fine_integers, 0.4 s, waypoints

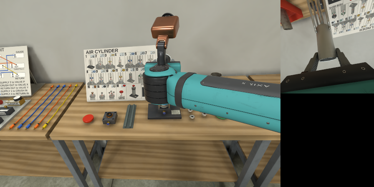R 530 152 292, 93 -33 -15, 33 94 0, 55. Base. Camera -18 317 539, 83 -10 -56, -17 -98 -9
52960,15177,29178,2923,17070,-2455,5454,0,0,0

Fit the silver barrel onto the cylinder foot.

52872,15169,29317,2905,17135,-2485,4953,-17,39,2
